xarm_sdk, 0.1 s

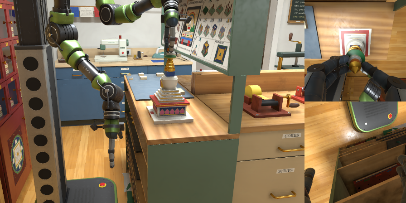R 228 -388 769, 8 20 -98, 19 96 21, 126, tips 0 -88 137, 12 87 138, -12 87 138. L 475 -268 1161, 0 0 -100, -9 -100 0, 24, tips 0 21 145, 12 -20 147, -12 -19 146. Base. Camera 202 -1360 1277, 17 94 -30, 98 -18 1
right.set_servo_cartesian([228.2, -387.6, 769.0, 167.9, 2.3, 168.1])
right.set_gripper_position(850)
right.move_thumb(0.0, -88.2, 137.0)
right.move_index(11.5, 87.2, 138.4)
right.move_middle(-11.5, 87.0, 138.0)
left.set_servo_cartesian([474.6, -267.5, 1161.2, -179.8, 0.1, -5.0])
left.set_gripper_position(163)
left.move_thumb(0.0, 21.3, 144.6)
left.move_index(11.5, -20.4, 146.7)
left.move_middle(-11.5, -19.5, 146.0)
base.move(0.0, 0.0, 0.0)

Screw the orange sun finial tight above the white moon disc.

right.set_servo_cartesian([228.5, -387.9, 768.8, 167.9, 2.2, 168.1])
right.move_index(11.5, 87.5, 138.2)
left.set_servo_cartesian([474.3, -268.8, 1161.4, -180.1, -0.2, 2.5])
left.set_gripper_position(170)
left.move_thumb(0.0, 22.0, 145.5)
left.move_index(11.5, -20.7, 147.1)
left.move_middle(-11.5, -20.5, 146.4)
base.move(0.0, 0.1, 0.0)
